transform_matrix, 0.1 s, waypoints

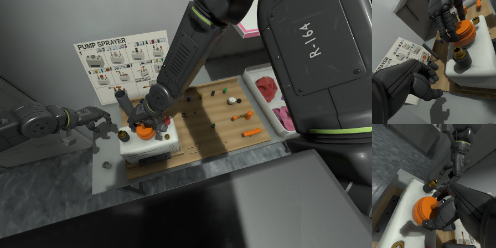R 392 62 207, -1 1 -100, 33 94 0, 51, tips 13 8 104, 21 71 105, 5 70 105, -8 34 48, -18 33 44. L 443 209 191, 0 0 -100, -65 76 0, 21, tips 12 -23 105, 20 -56 105, 5 -56 105, -8 -34 55, -18 -33 50. Base. Head -15 61. Camera 117 -14 682, 46 -13 -88, -26 -97 0
right matrix: -0.944 0.329 -0.006 0.392 0.329 0.944 0.006 0.062 0.008 0.003 -1.000 0.207; gripper: 0.051; thumb: 0.013 0.008 0.104; index: 0.021 0.071 0.105; middle: 0.005 0.070 0.105; ring: -0.008 0.034 0.048; little: -0.018 0.033 0.044
left matrix: -0.763 -0.647 -0.001 0.443 -0.647 0.763 -0.001 0.209 0.001 -0.001 -1.000 0.191; gripper: 0.021; thumb: 0.012 -0.023 0.105; index: 0.020 -0.056 0.105; middle: 0.005 -0.056 0.105; ring: -0.008 -0.034 0.055; little: -0.018 -0.033 0.050
base: 0.000 0.000 0.000
head: -0.264 1.068

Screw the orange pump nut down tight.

right matrix: -0.944 0.329 -0.005 0.393 0.329 0.944 0.006 0.059 0.007 0.004 -1.000 0.209; gripper: 0.036; thumb: 0.015 0.024 0.102; index: 0.019 0.061 0.105; middle: 0.005 0.063 0.104; ring: -0.009 0.035 0.048; little: -0.018 0.034 0.044
left matrix: -0.764 -0.645 -0.005 0.444 -0.645 0.764 -0.006 0.209 0.008 -0.002 -1.000 0.190; gripper: 0.022; thumb: 0.013 -0.023 0.105; ring: -0.008 -0.034 0.056; little: -0.018 -0.033 0.049
base: 0.000 0.000 -0.001
head: -0.256 1.052
